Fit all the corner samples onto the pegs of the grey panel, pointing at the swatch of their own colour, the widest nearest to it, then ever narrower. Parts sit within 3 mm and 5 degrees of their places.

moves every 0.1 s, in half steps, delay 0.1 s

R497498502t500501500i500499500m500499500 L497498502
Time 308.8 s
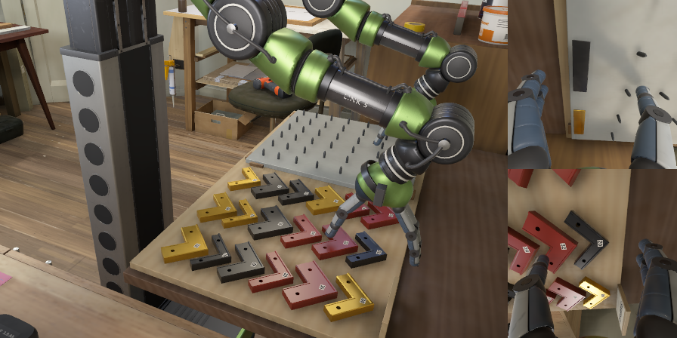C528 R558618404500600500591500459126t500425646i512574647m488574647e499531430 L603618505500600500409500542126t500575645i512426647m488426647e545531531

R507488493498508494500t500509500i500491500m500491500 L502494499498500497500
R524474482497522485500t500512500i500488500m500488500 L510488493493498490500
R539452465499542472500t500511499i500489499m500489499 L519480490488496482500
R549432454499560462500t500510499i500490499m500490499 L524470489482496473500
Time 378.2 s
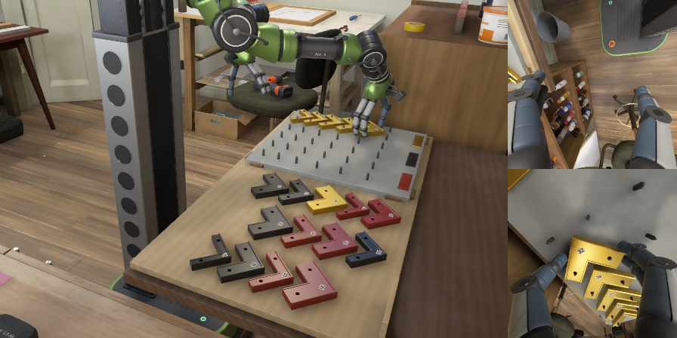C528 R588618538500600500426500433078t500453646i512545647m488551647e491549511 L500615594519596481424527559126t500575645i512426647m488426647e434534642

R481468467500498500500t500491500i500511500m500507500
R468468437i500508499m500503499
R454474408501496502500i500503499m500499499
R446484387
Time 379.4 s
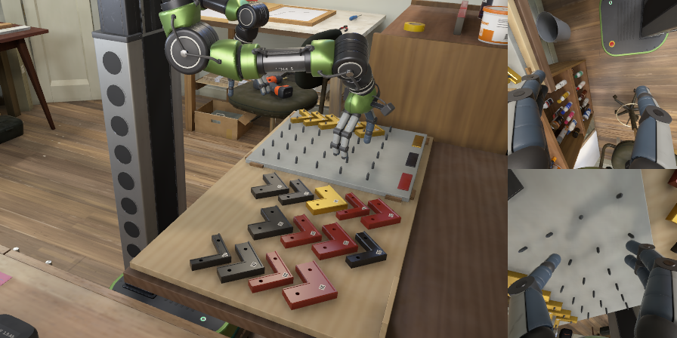C528 R565612489500600500429500429095t500443646i512556647m488556646e469558497 L500615594520596481424527559126t500575645i512426647m488426647e434534642

R441498374
R441498374498496501500
R440500375498496501500
R440500379
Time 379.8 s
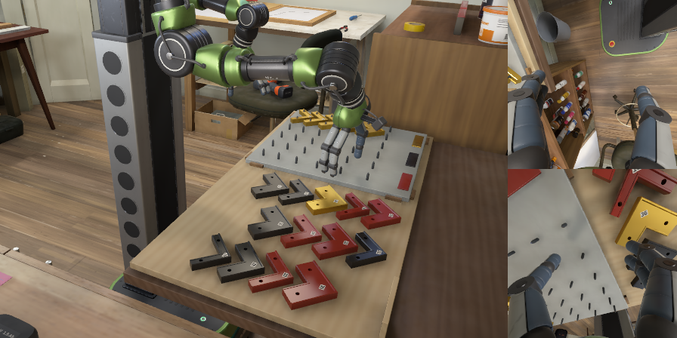C528 R555612468501600500431501428095t500443646i512556647m488556646e465559493 L499615594520596481424527559126t500575645i512426647m488426647e434534642

R444508389498496501500
R454516404
R468524433
R482526462
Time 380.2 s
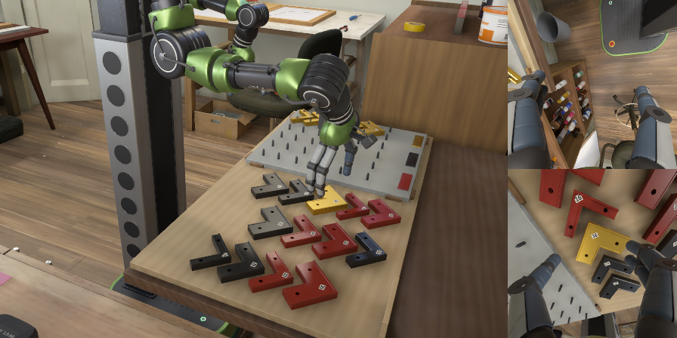C528 R546614450500600500432500427095t500443646i512556647m488556646e464559488 L499615594520596481424527559126t500575645i512426647m488426647e434534642

R490520485
hold
R497502499500500500500
hold
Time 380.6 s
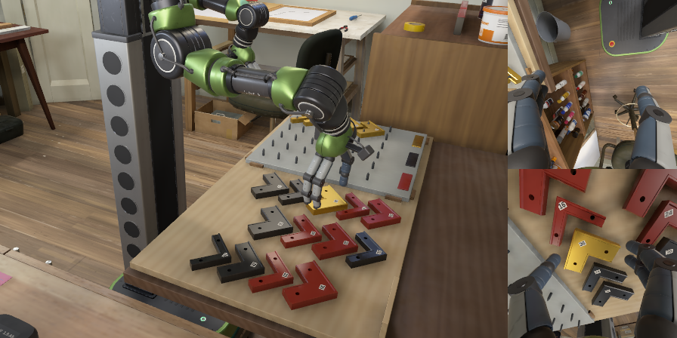C528 R545617446500600500432500426095t500443646i512556647m488556646e464558486 L500615594520596481424527559126t500575645i512426647m488426647e434534642

hold
hold
hold
R499500503
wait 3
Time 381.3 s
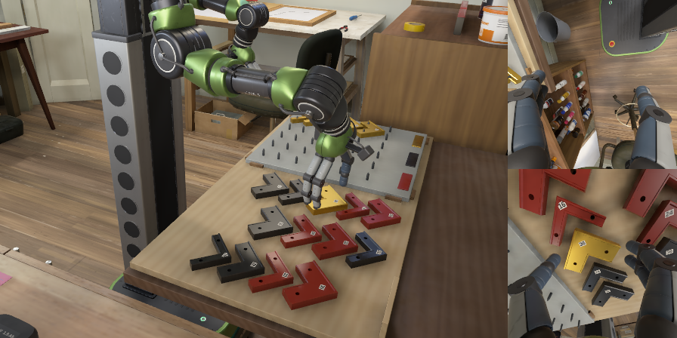C528 R545617446500600500432500426095t500443646i512556647m488556646e465558486 L500615594520596481424527559126t500575645i512426647m488426647e434534642

R499504503
R498512504
R498522504
R498528501
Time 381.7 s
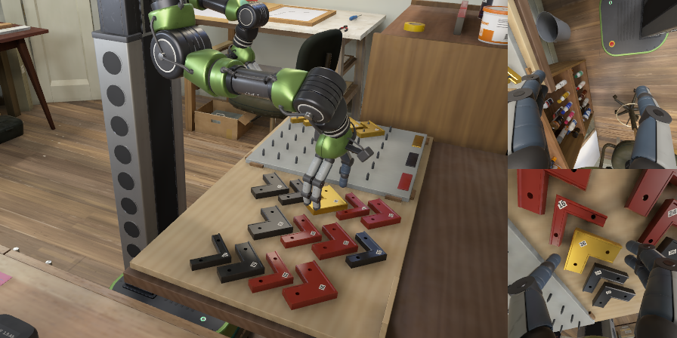C528 R545618447500600500432500426095t500443646i512556647m488556646e464558486 L499615594520596481424527559126t500575645i512426647m488426647e434534642

R501526502500498500500
R501520502
hold
hold
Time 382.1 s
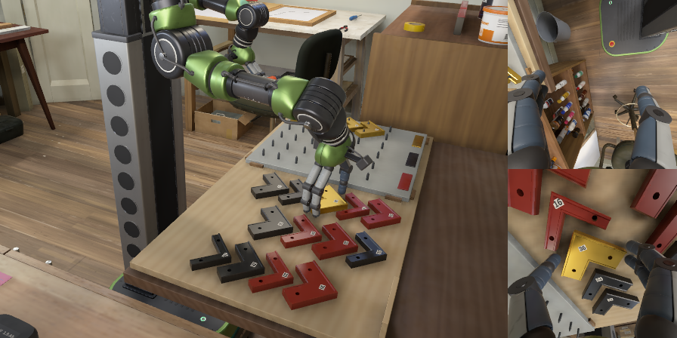C528 R545622447500600500433500426095t500443646i512556647m488556646e465558486 L499615594520596481424527559126t500575645i512426647m488426647e434534642

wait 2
R497500499t500507500i500491500m500491500
Rt500511500i500488500m500488500
Rt500501500i500499500m500498500
R498500501t500503500i500498500m500497500
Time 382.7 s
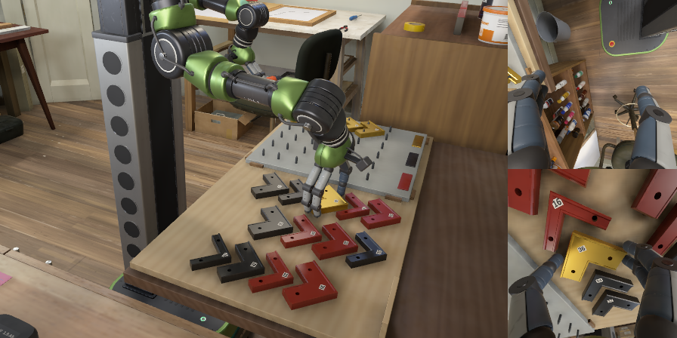C528 R545623447500600500433500426083t500449646i512549647m488549646e465558486 L499615594520596481424527559126t500575645i512426647m488426647e434534642

Rt500505500i500497500m500496500
Rt500508500i500494500m500494500
Ri500494500m500493500
Rt500507500m500492500
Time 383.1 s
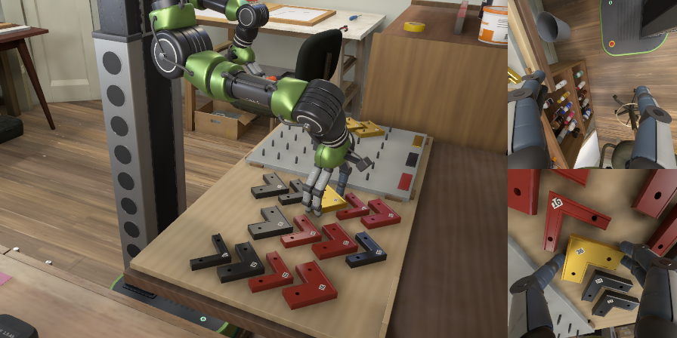C528 R545623447500600500433500426079t500451646i512546647m488549646e465558486 L499615594520596481424527559126t500575645i512426647m488426647e434534642

Rm500491500
Rt500507499i500497500m500491500
hold
R500496500
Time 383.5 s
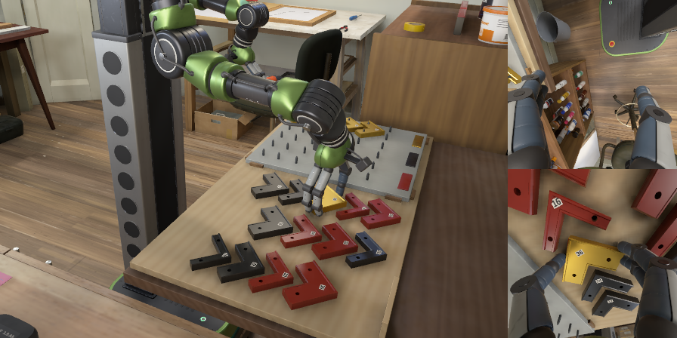C528 R545623447500600500433500426076t500453646i512544647m488548646e465558486 L499615594520596481424527559126t500575645i512426647m488426647e434534642

R500480500
R502460503
R513442520500502500500
R528436544
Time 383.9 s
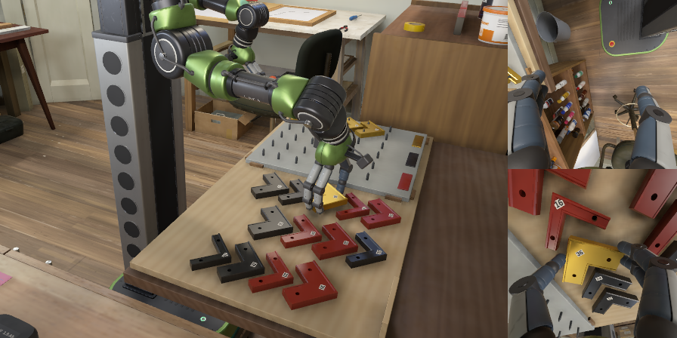C528 R545620447500600500433500426076t500453645i512544647m488548646e465558486 L500615594520596481424527559126t500575645i512426647m488426647e434534642

R548448574500504500500
R565468599500504500500
R572486613500504500500
R575494618500504500500
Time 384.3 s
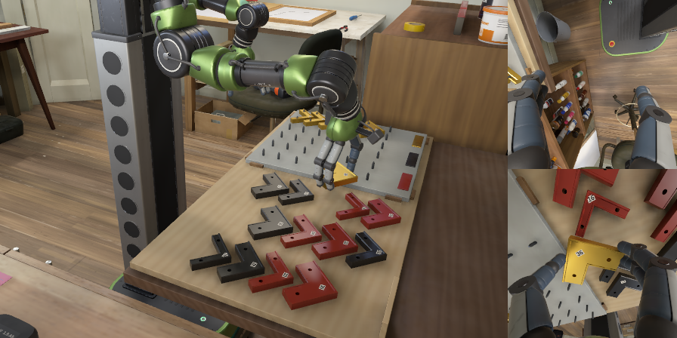C528 R552612457500600500431500427076t500453645i512544647m488548646e466558489 L499615594520596481424527559126t500575645i512426647m488426647e434534642

R577496617
R577496617502504499500
R575498616502504499500
R575500616502504499500
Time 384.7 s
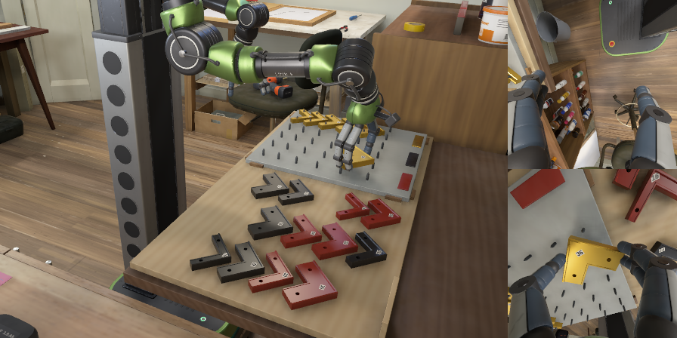C528 R565611477499600499430499429076t500453645i512544647m488548646e472557493 L500615594520596481424527559126t500575645i512426647m488426647e434534642

R578498616501504497500
R579498618501504497500
R579498618
R578500616502504499500
